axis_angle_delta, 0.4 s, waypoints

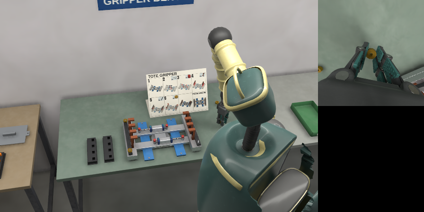R 501 -574 66, 0 -1 -100, -6 100 -1, 23. Base. Camera -256 759 1568, 52 -51 -68, -69 -72 2

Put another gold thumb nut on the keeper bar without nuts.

position: 0.4 0.3 9.7; rotation: -0.01 0.01 1.00 4.0; gripper: 1.4
base: 0.0 0.0 0.0
